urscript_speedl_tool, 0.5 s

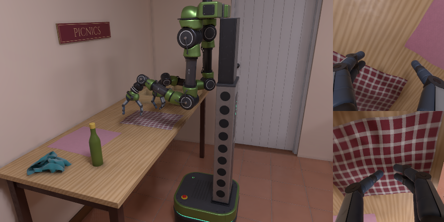R -83 629 1832, -1 100 0, 91 1 -42, 22, tips 0 -20 145, 12 19 146, -12 19 146. L -253 588 1606, -7 99 -15, -100 -7 1, 103, tips 0 61 146, 12 -60 147, -12 -60 147. Base. Camera 726, -1 34 94, 100 3 0

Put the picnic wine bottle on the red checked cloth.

speedl(in_tool([0.041, 0.051, -0.002, 0.00, 0.00, -0.03]), a=5) # right
rq_move(213) # right
set_thumb([0.000, 0.002, -0.002]) # right
set_index([0.000, -0.001, -0.001]) # right
set_middle([0.000, -0.001, 0.001]) # right
speedl(in_tool([0.136, 0.080, 0.063, -0.14, 0.45, -0.22]), a=5) # left
rq_move(42) # left
set_thumb([0.000, 0.000, 0.000]) # left
set_index([0.000, 0.000, 0.000]) # left
set_middle([0.000, 0.000, 0.000]) # left
set_base([0.000, 0.000, 0.000])
